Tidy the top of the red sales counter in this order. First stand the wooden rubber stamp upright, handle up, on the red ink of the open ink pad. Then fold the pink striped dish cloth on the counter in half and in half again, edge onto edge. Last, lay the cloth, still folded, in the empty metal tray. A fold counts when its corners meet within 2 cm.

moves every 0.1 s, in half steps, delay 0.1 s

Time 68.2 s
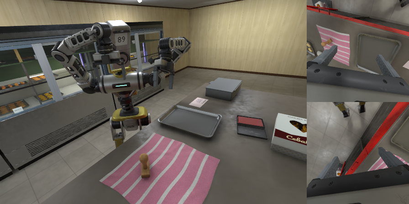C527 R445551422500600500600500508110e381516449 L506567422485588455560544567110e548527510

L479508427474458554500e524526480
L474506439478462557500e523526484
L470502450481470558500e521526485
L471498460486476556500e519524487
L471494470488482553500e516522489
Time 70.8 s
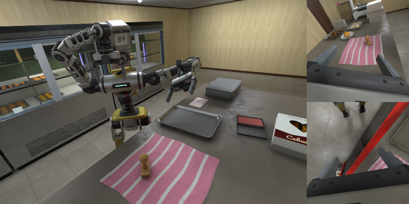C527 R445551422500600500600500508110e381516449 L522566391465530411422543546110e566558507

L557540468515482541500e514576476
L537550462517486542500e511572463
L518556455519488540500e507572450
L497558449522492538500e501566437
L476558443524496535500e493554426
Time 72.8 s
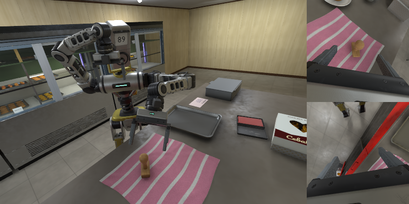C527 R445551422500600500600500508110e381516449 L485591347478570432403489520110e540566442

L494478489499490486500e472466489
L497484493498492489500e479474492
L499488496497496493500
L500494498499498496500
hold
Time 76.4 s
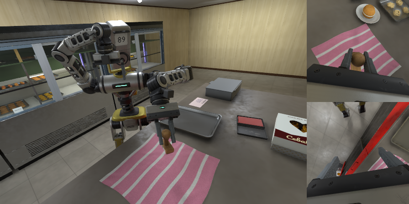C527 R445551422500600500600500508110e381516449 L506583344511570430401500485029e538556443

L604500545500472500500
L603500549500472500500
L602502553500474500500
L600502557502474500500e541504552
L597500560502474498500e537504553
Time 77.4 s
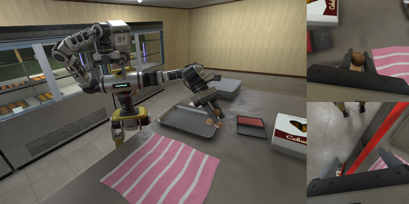C527 R445551422500600500600500508110e381516449 L560584373541571442419499442029e561561470

L587502569502478500500
L585500568502478498500
L571500557500482500500
L551500542500486500500
L527500521
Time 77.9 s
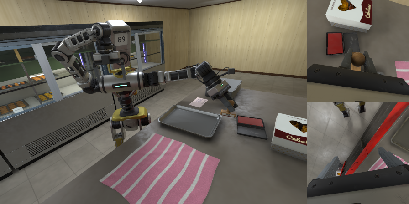C527 R445551422500600500600500508110e381516449 L582584390551571452432499427029e566567484

hold
hold
hold
L500500500
L504500501
L524506502500498500500
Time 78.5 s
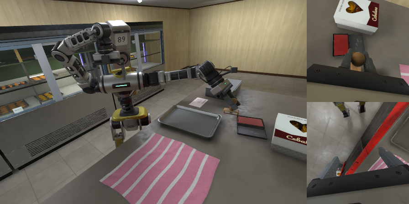C527 R445551422500600500600500508110e381516449 L586584393553571454434500425029e567568486

L548514505
L574522505500496500500
L588524508500494500500
L586528509
L574528507498496498500
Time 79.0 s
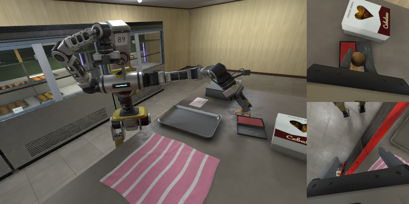C527 R445551422500600500600500508110e381516449 L602589394554571456437500422029e567570487

L548530505
L524530502500498500500
L510532502
L502530500500500500515
L500520500
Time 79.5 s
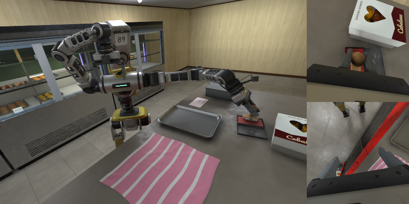C527 R445551422500600500600500508110e381516449 L612597395555571457438500421029e567572488

hold
hold
L500500500500500500519
hold
hold
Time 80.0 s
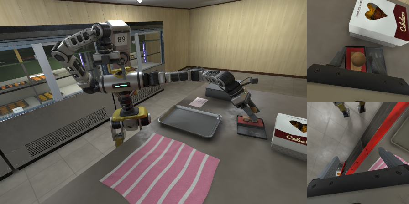C527 R445551422500600500600500508110e381516449 L611599395555571456438500421063e568573489

hold
L498498502
L493482507
L486462512
L479442515e499486508
L474432518
L474432520
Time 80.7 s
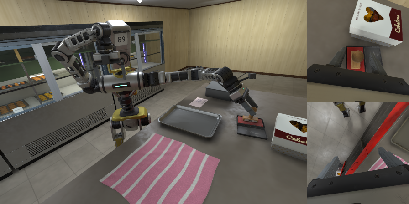C527 R445551422500600500600500508110e381516449 L609592397555571456438500421063e568571490

L478442518
L488464510
hold
L500500500
hold
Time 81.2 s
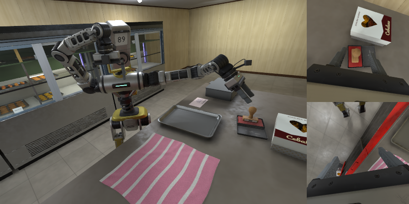C527 R445551422500600500600500508110e381516449 L604579401555571456438500421063e568569490

hold
R501500496498500500500
R502500490496500499500
R504502480492500499500
R506502469486500498500
R508502457481500494500
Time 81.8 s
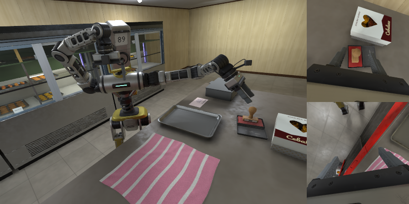C527 R445551419501600496600500508110e381516449 L604579401555571456438500421063e568569490

R508500447477498494500
R507498436470498495500
R509492426466496496500
R511486419460494497500
R510480410456492496500
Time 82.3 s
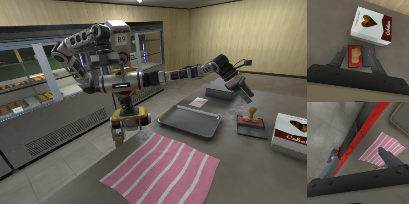C527 R447550403505595471599498511110e381516448 L604579401555571456438500421063e568569490

R507472404452490497500
R506462399447488501500
R508452400444486504500
R510440402440482507500
R511428406437480511500e498508489
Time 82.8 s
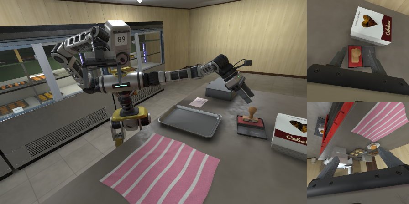C527 R449541377510573432598506521110e381517447 L604579401555571456438500421063e568569490

R513420415434476517500e498510487
R517414426433474522500e497508491
R523408439430472528500e499506494
R531406455429470532500e499506492
R538412470430470538500e499506492
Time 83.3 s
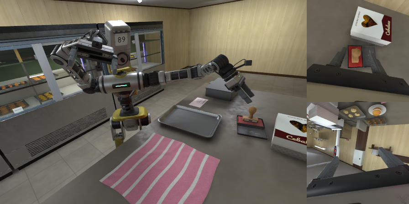C527 R454519357520525405586541529110e381519445 L604579401555571456438500421063e568570490

R546420484433470545500e499506492
R553432499434468549500
R557446512436468553500
R559464523437470558500
R562484529438472562500
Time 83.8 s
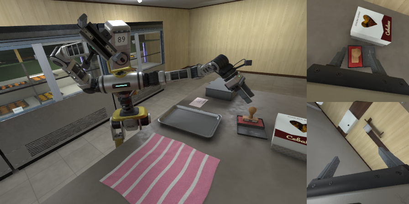C527 R467501356546484413550586511110e381521442 L604579401555571456438500421063e568569490

R561506531442474565500
R556526530445476567500e499508492
R550542529449476568500e501506494
R542556528453478569500e499506492
R533570520455482567500e499508492
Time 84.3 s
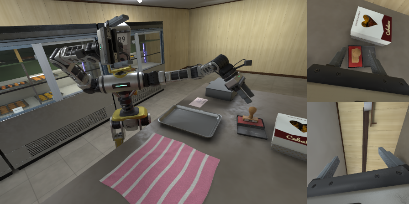C527 R482506364576484437494595468110e382523440 L604579401555571456438500421063e568569490

R522578514460484566500
R511584506464486567500
R500582500466488563500
R491580494469490559500
R483578491472492556500e501506494
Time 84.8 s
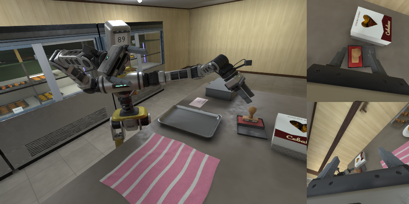C527 R485527366585514449452560437110e382525438 L604579401555571456438500421063e568569490

R478572486474494554500e499506494
R473566483479496549500e501504494
R471556483482498543500e501502496
R472548485485498538500e500504498
R474538485488498532500e500504498
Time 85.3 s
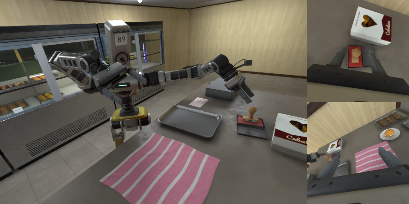C527 R479545362575540447436520425110e381526437 L604579401555571456438500421063e568569490

R476530488489500526500e500502498
R479524490492500521500
R485516493495500515500
R491508494497500508500
R498504498
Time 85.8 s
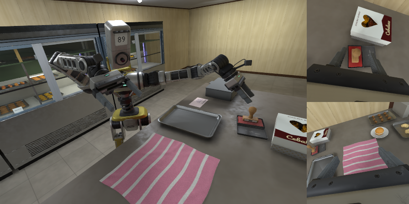C527 R473552359566550444435501424110e381527436 L604579401555571456438500421063e568569490

hold
hold
R498520500503500505491 L485500483500504500497
R496542501507500507481 L466500465498508500500
R496556499508500510500 L445500445498512498497
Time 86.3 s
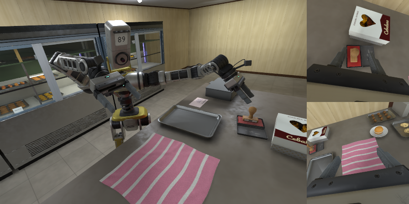C527 R473555359565552444435500424091e382527436 L602579398554571455437500423061e567569490

R496558501508500510490 L431500431496514497492
R498558502508500512500 L424500423496516497500
R496560501508502512490 L424500423496516497496e484476452
R496558501508502510500 L424502423496516497500
R496558501510500510490 L422502425496518497495
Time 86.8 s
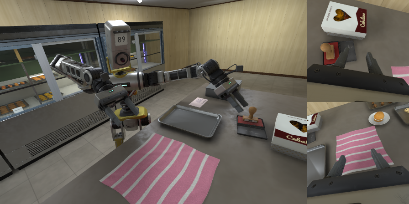C527 R472570360559562448434500425071e384529434 L584579380550568446427499432048e565565479

R494558501510500510500 L422506425496518497500
R496558501508500510490 L424506423496516497500
R495558503508500512500 L424510423496516497500
R495558503508500512491 L424512425496518497500
R496554501508500510500 L424516425496518497500e465492447
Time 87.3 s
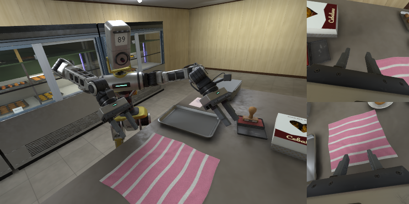C527 R471586360553571454434500424042e386534431 L563581360542565437417500444043e558561464

R496548501509500508500 L424518425494516497500e461494446
R498528500 L424520425494516497500
R498510500 L424522427496516499500
R500500500 L424524427496516499500
L426526428496516497500
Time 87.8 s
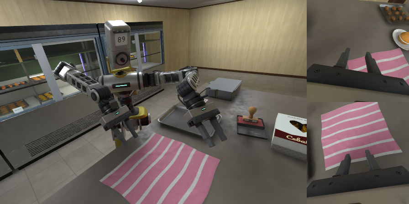C527 R470594360549576457434500424042e388537428 L543587340533562429410499457043e546561449

L426526428494516497500
L429524432494516499500
L441520445496514499500
L458514460498510500500
L478506478
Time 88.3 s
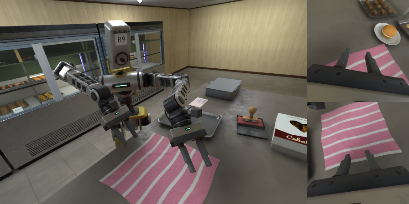C527 R470594360549576457434500425042e388537429 L525593323524560423405499469043e531565436

L493502493498502500500
hold
hold
R503516494 L501516496
R506534489 L500532490
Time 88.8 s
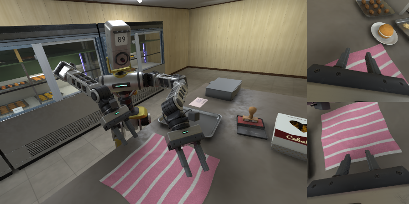C527 R470594360550576457434500425042e388537429 L523594321523559422404499471043e528566434

R508548487 L500548488
R506550487 L500550488
R504544491 L499542492
R503534494 L499534496
R500530498 L500530500
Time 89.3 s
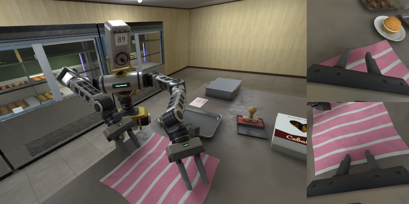C527 R472605357550576457435500424042e391543425 L523605318523559423404499471043e525571432

R500526500 L500526500
R500516502 L502516500
L500510500502500500497
L500510500502500500496
R500506498502500502492 L500510500502500500490
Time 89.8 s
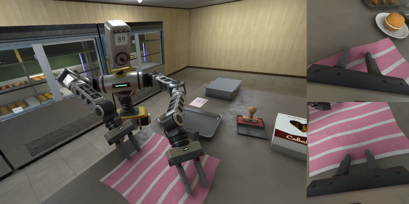C527 R472609357550575457434500425042e392545424 L523608318523558422404500471044e525573431

hold
R502506500
hold
hold
hold
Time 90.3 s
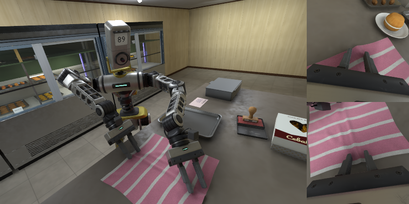C527 R472609357549576457434500425034e392545424 L523608318523558422404500471034e525573432

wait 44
R500506500500500500491 L502510500502500500492
hold
hold
L502510498502500500497
hold
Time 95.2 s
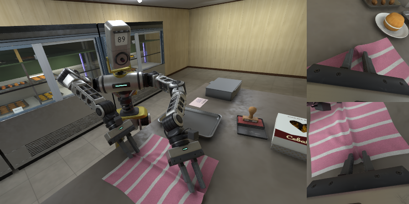C527 R472609357550575456434500425025e392544425 L523608319523558422404500471023e525573432

hold
R500506500502500500492 L502510500502498500494
hold
hold
R500506500502500502500 L502510498504500501500
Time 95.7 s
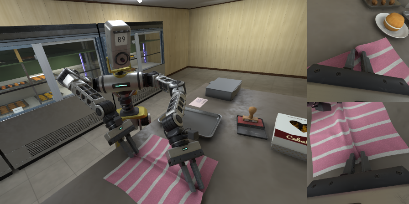C527 R472609357550575456434500425017e392545424 L523608319524558422404500471017e525573432

hold
hold
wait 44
R500506500502500500492 L502510500502500500491
hold
hold
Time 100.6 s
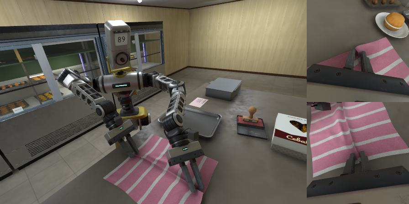C527 R472609357550575457434500425012e392545424 L523608319523558422404500471017e525573432

hold
R500506500502500502495 L504510499502498500495
hold
hold
hold
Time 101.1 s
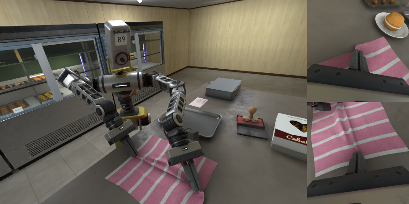C527 R472609357549575457434500425002e392545424 L522608319523558422404500471002e525573431

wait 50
R498482500 L504488499
R498456500 L504462499
R498428500 L504430499500500500500
R498414502 L502410500
R496404499500500500500 L502402500496498499500
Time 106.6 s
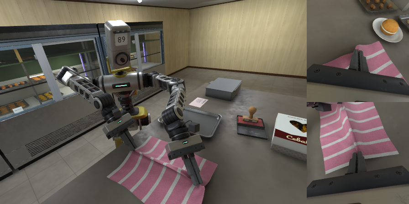C527 R472598357549576457434500425002e391542426 L523599318523559423404500471002e525570432

R494402497500498500500 L502398502492496497500
R491396494500496500500 L500394502491496496500
R485396491500494500500e504484511 L496392501487494496500e483450505
R472418475497490495500e494498501 L489414496483488493500
R461446458492484488500 L480442488479482490500
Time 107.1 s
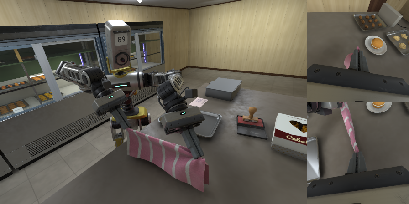C527 R470572355551575458437500422002e390537429 L522572319527552419405499468002e522559432

R444480439489478482500 L471478481478478488500
R437506432487476479500 L467502478478476488500
R444516441489480482500 L471514483479480490500
R459514456492486488500 L480512488485484493500
R478508478495492493500 L491508494492490497500
